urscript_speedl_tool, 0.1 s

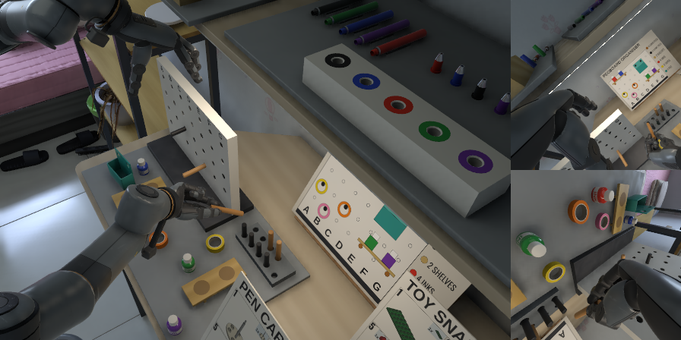R -95 794 630, 85 49 20, -43 42 80, 1, tips 17 37 123, 24 52 124, 6 57 125, -14 43 57. L -166 489 687, 0 100 0, -90 0 -44, 96, tips 17 13 122, 29 -106 123, 6 -107 125, -18 -107 121. Camera 921, 0 73 69, 100 0 0

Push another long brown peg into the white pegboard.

speedl(in_tool([0.032, 0.066, -0.042, 0.01, -0.62, -0.42]), a=5) # right
rq_move(255) # right
set_thumb([0.000, 0.000, 0.000]) # right
set_index([0.000, 0.000, 0.000]) # right
set_middle([0.000, 0.000, 0.000]) # right
set_ring([0.000, 0.000, 0.000]) # right
speedl(in_tool([0.000, 0.000, 0.000, 0.00, 0.00, 0.00]), a=5) # left
rq_move(0) # left
set_thumb([0.000, 0.000, 0.000]) # left
set_index([0.000, 0.000, 0.000]) # left
set_middle([0.000, 0.000, 0.000]) # left
set_ring([0.000, 0.000, 0.000]) # left
